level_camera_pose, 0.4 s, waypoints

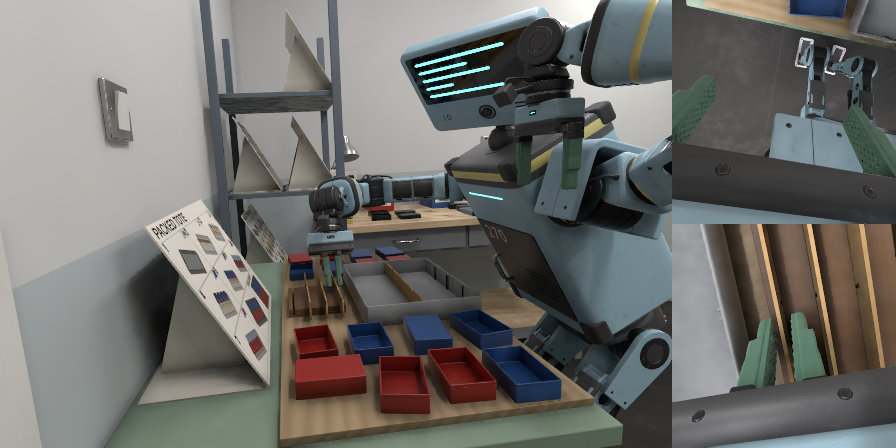R -19 292 916, 6 91 -42, -99 0 -13, 14. L 340 48 645, 0 100 0, -9 0 100, 110. Base. Camera 344, -1 16 99, 100 5 0
R495573479506591458401500487014 L585512411500600500491500600110 B500500500

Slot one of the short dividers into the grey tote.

hold
